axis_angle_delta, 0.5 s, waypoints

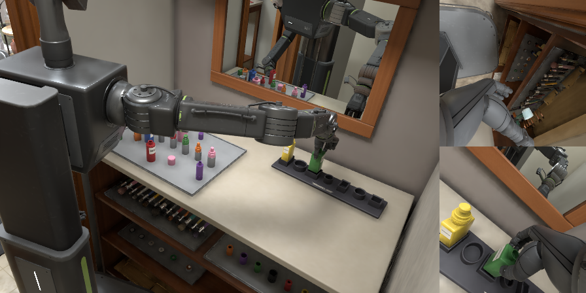R 502 -636 926, 1 0 -100, 94 -33 1, 31, tips 13 16 105, 20 59 106, 5 60 105, -9 36 47, -18 35 43. L 146 114 714, 64 -73 22, -5 25 97, 81, tips 13 10 103, 18 -89 104, 3 -90 105, -11 -90 102, -24 -88 86. Base. Camera -605 -594 1621, 80 23 -56, 32 -94 8

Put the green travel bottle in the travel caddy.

right position: 0.0 -0.1 -1.4; gripper: 1.7; thumb: 0.0 1.4 -0.3; index: -0.1 -0.8 -0.2; middle: 0.0 -0.6 -0.2; ring: 0.0 -0.1 0.0; little: 0.1 -0.1 0.1
left position: 0.0 0.0 0.0; rotation: -0.96 0.26 0.01 0.1; index: 0.0 0.0 0.0
base: 0.0 0.0 0.0
